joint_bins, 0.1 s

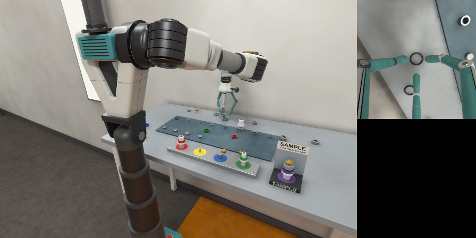R joints 68 30 -75 57 -108 82 81, 651 -175 42, 0 0 -100, -57 82 0, 40, tips 0 -27 199, 23 13 199, -23 13 199. Torso joints 503. Base. Camera -466 -507 561, 78 47 -42, 48 -87 -8

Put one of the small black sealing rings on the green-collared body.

127 127 128 127 128 127 127 60 128 128 128 128 128 128 128 128 128 128 128 128 128
